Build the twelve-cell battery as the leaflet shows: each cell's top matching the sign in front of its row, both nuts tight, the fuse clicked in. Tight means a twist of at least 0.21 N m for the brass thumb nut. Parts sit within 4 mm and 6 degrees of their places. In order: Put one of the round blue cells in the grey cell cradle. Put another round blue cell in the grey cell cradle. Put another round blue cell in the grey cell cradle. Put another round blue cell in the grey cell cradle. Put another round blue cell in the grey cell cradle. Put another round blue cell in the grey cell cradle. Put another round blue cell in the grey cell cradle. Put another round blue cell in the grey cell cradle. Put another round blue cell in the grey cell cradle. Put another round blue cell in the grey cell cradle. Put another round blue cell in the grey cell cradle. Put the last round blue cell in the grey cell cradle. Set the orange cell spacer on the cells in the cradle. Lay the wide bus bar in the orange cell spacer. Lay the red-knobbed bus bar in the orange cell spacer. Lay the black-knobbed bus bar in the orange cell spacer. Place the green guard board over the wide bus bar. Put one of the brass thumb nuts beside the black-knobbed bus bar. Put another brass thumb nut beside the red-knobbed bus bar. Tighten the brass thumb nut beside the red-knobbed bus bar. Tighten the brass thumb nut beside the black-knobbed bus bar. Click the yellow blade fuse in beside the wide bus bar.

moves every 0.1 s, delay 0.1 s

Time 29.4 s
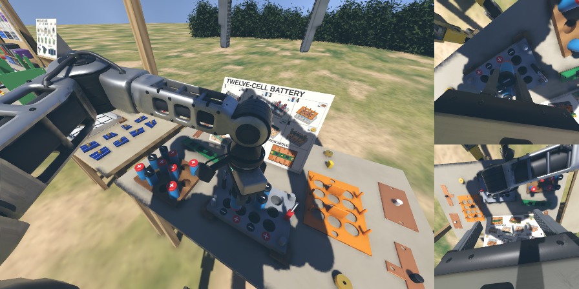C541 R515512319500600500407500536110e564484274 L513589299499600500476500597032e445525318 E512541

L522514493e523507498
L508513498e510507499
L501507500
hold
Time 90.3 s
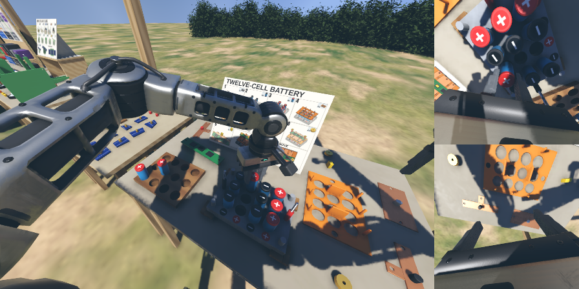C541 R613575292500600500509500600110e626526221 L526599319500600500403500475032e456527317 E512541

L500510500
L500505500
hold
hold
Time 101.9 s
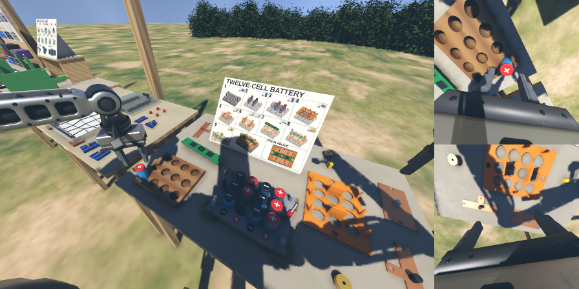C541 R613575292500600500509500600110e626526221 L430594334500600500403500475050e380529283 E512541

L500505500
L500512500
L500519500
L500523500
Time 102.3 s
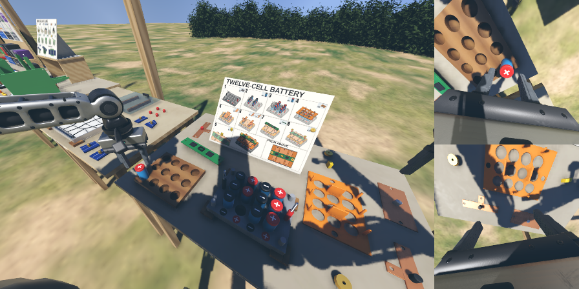C541 R613575292500600500509500600110e626526221 L431597334500600500403500475050e380529283 E512541

L500519500
L500512500
L500506500
hold
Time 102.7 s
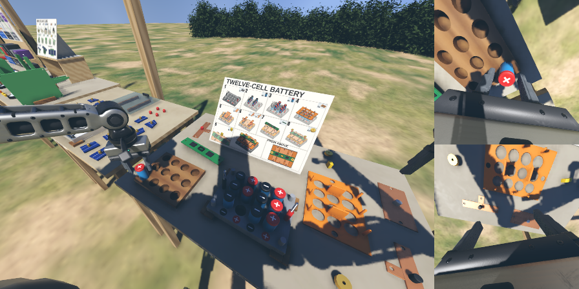C541 R613575292500600500509500600110e626526221 L430605334500600500403500475050e381531284 E512541

hold
L500499500500500500471
hold
hold
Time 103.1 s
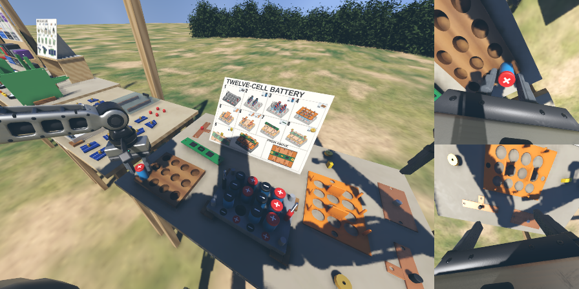C541 R613575292500600500509500600110e626526221 L430605334500600500403500475032e381531284 E512541

hold
L500499500
L500492500
L503483499
L516478494e503490503
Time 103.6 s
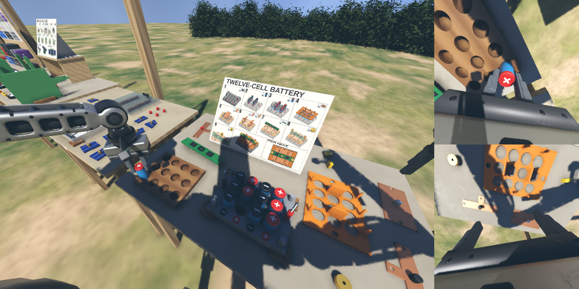C541 R613575292500600500509500600110e626526221 L430603334500600500403500475032e381531284 E512541

L532478488
L542482484
L547487482
L549489481
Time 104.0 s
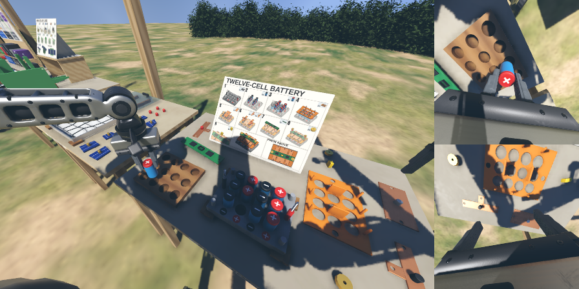C541 R613574292500600500509500600110e626525221 L445593328499600500403500475032e384526288 E512541

L549489480
L549489481e529486526
L549490481e534485526
L549490481e538487525
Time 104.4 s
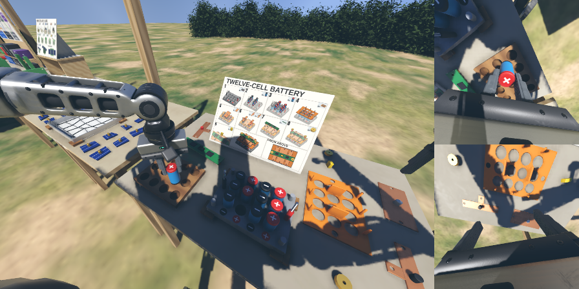C541 R613575292500600500509500600110e626526221 L467589319499600500403499475032e396522300 E512541

L549489481e540487522
L548489481
L548489481
L549489482
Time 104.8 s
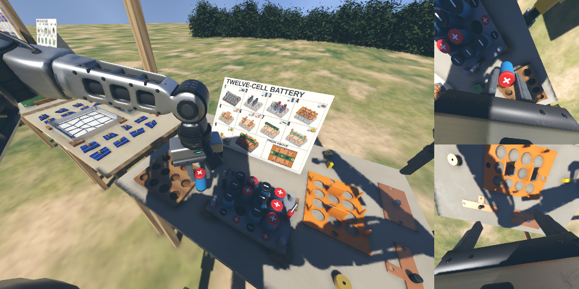C541 R613575292500600500509500600110e626526221 L486585312499600500403499475032e415516310 E512541

L549490482
L547496482e549493506
L543506483e546498503
L528522489e533508503
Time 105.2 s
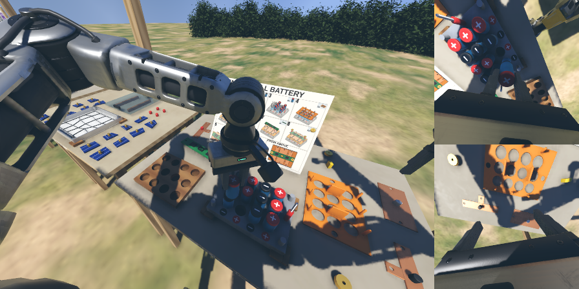C541 R613575292500600500509500600110e626526221 L510582302499600500403499475032e438513315 E512541

L511534496
L502530500
L500519500
L500508500
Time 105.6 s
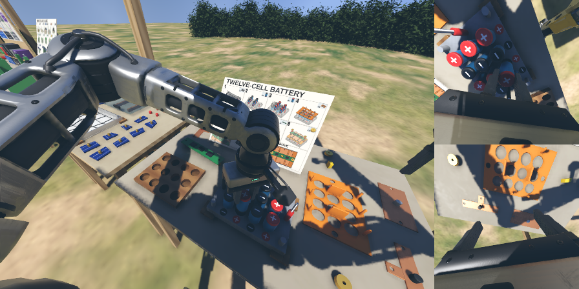C541 R613575292500600500509500600110e626526221 L515594300500600500403500475032e448518316 E512541

L499502500
L499500500
hold
hold
L500503500
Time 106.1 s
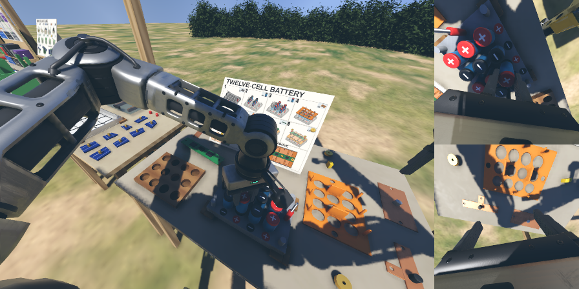C541 R613575292500600500509500600110e626526221 L515596300500600500403500475032e448519317 E512541

L499508501
L499513501
L500515500
L500513500
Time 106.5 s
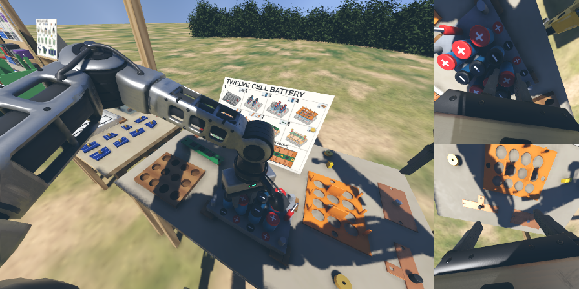C541 R613575292500600500509500600110e626526221 L515600301500600500403500475032e448521317 E512541

L500510500
L500505500
hold
L500500500
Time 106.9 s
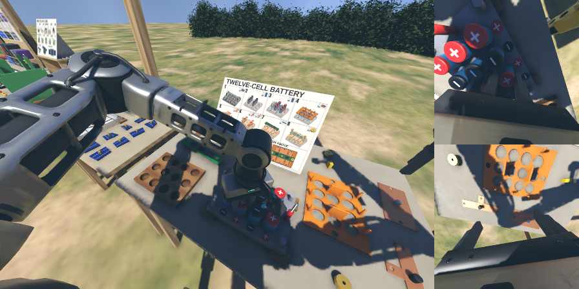C541 R613575292500600500509500600110e626526221 L515604301500600500403500475032e449524317 E512541

hold
R499501501 L500500500500500500518
R495504504500503500500
R489509508500507500500 L500499500
R480517515500512500500 L500492500
R472525522500516500500 L498483501
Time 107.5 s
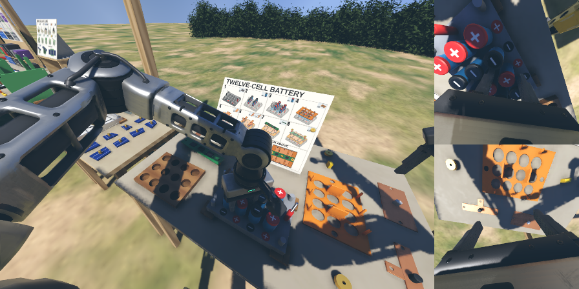C541 R611577294500600500514500599110e626525224 L515604301500600500403500475050e449524318 E512541

R468528525500519500500 L489475504500502500500
R468529525500520500500 L477471507500503500500e473480496
R474532520501516500500 L465475510500504500500
R482533513501511500500 L456482512500506500500
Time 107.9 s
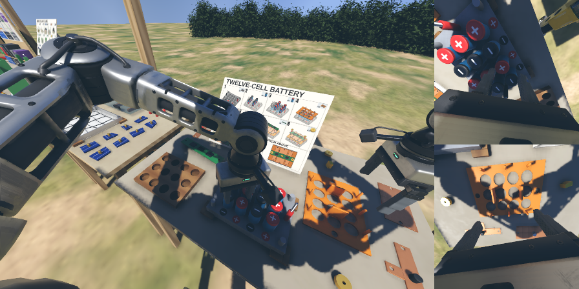C541 R597589304500600499540501591110e623521239 L510593302500600500403500477050e442518316 E512541

R491526507 L452485513500506500500
R497516503 L452485513500506500500
R500508500 L452485514500507501500
L452486514500507501500e450499476
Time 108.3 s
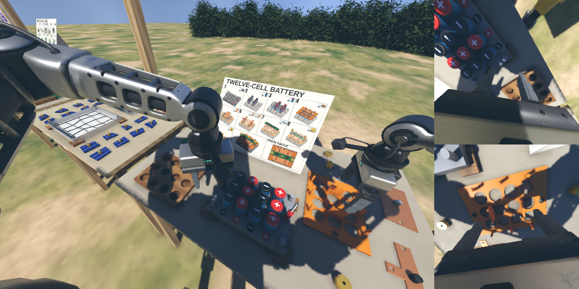C541 R592600308500600500549500587110e621524246 L490586308501600500401501486050e419515311 E512541

L452486514500506500500
R500499500500501500500 L452486513500506501500
L455486513500506501500
L461488512500505501500
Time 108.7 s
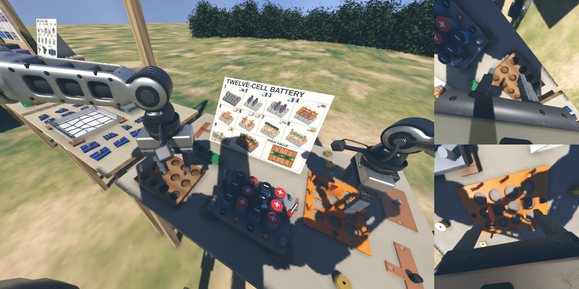C541 R592601308500600500550500587110e622524246 L468579314501600500400501496050e397517300 E512541

L473492508500503501500
L484495505500502501500
L492497503
hold
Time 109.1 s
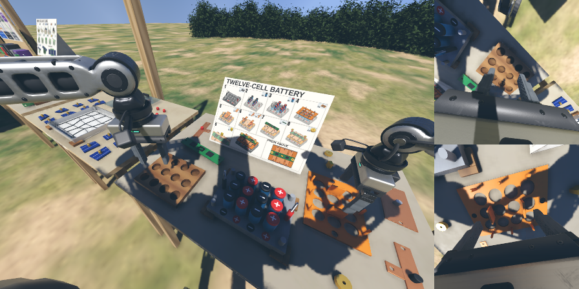C541 R592601308500600500550500587110e622524246 L455575318500600500400500502050e388520291 E512541

hold
hold
R500504500
R500510500
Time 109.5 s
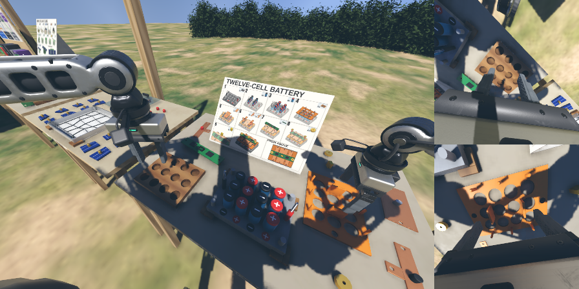C541 R592601308500600500550500587110e621524246 L455575318500600500400500502050e388520291 E512541

R500516500
R500519501
R499516500
R499510500500499500468
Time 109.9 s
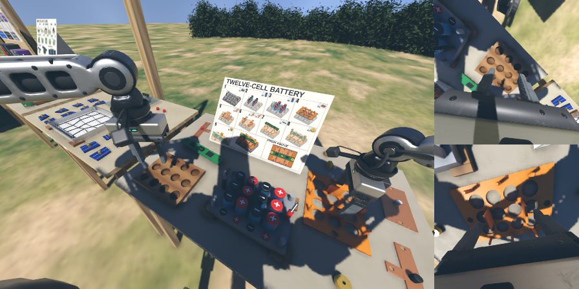C541 R592608308500600500550500587110e621526247 L455575318500600500400500502050e388520291 E512541

R500504500
hold
R500501500
R500500500
R500494500
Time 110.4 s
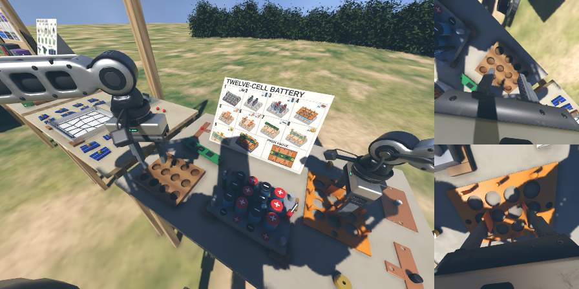C541 R592610308500600500549500587089e621527248 L455575318500600500400500502050e388520291 E512541

R500484500
R500469500
R500457501e501484491
R496452500500498500500
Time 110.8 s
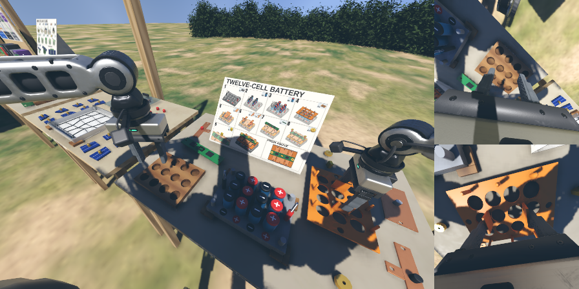C541 R592600308500600500549500587089e621525246 L455575318500600500400500502050e388520291 E512541

R491452499500495500500
R480458499500487500500
R468466499500479500500
R460479500500474500500
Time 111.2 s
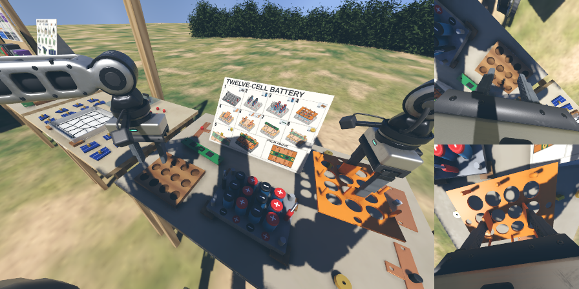C541 R586580308500600501536499593089e621518244 L455575318500600500400500502050e388520291 E512541

R456489500499471500500e487487522
R455495499499470500500e485488524
R455496499500471501500e484491524
R455497498500471501500e483492524
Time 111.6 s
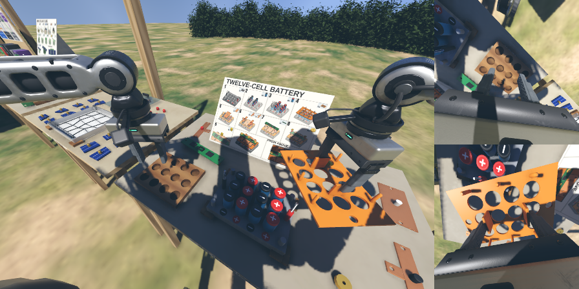C541 R566575308501600500492500600089e615512253 L455575318500600500400500502050e388520291 E512541

R455496499500471501500
R455497499500470500500
R455497499500470500500
R456496499500471501500
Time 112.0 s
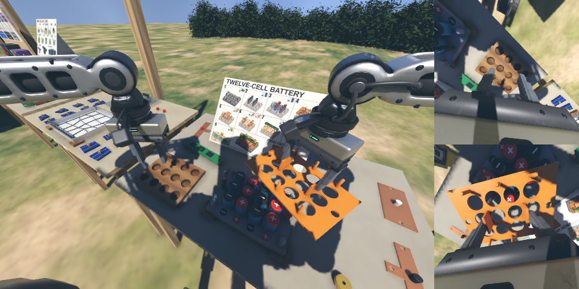C541 R546574307501600500448500586089e606510265 L455575318500600500400500502050e388520291 E512541

R457497499500472501500e472495523
R460500499500474500500
R467504499501478500500
R481509499500487501500
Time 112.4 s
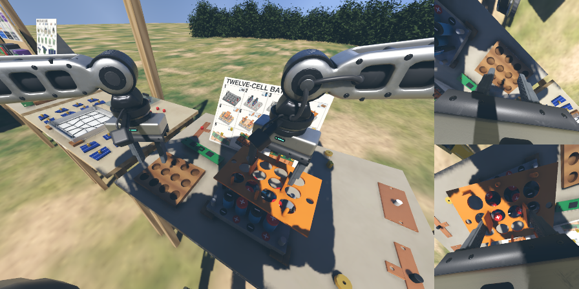C541 R528573307501600500418501557089e594508276 L455575318500600500400500502050e388520291 E512541

R494511500
R499507500500500500500
hold
hold
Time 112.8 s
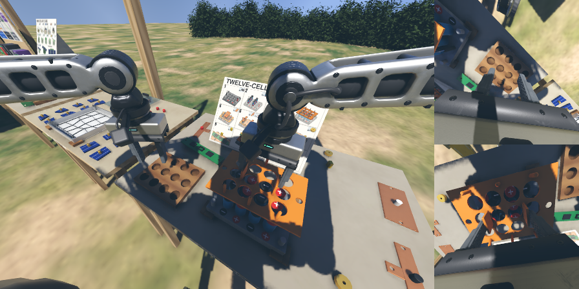C541 R525577306500600500414500551089e590510280 L455575318500600500400500502050e388520291 E512541

hold
hold
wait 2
R502505501
R502511501
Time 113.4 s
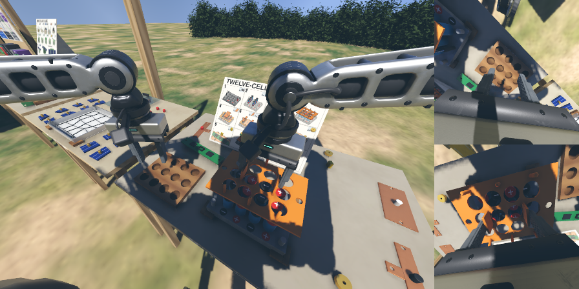C541 R525577307500600500414500551089e590510280 L455575318500600500400500502050e388520291 E512541

R501518501
R500521501
R500519500
R500514500
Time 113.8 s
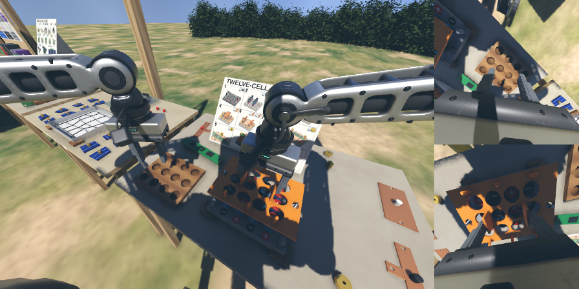C541 R525585307500600500414500551089e590513281 L455575318500600500400500502050e388520291 E512541

R500508499
hold
hold
hold
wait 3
